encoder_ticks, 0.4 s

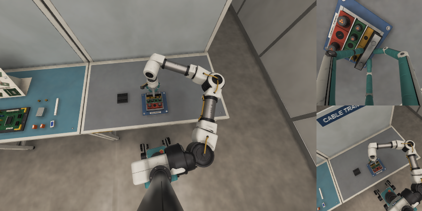R joints 98 35 -87 95 -88 95 -113, 536 -83 94, 3 -1 -100, 99 -13 3, 27, tips 0 -24 199, 16 9 199, -15 9 199. Torso joints 305. Base. Camera 96 -19 944, 35 -8 -93, -23 -97 0
3165,2451,1056,3127,1043,3124,759,27,0,-24,199,16,9,199,-15,9,199,305,0,0,2048

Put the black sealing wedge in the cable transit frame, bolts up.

3148,2452,1049,3128,1028,3107,758,12,0,-15,197,16,4,198,-14,4,198,305,0,0,2048
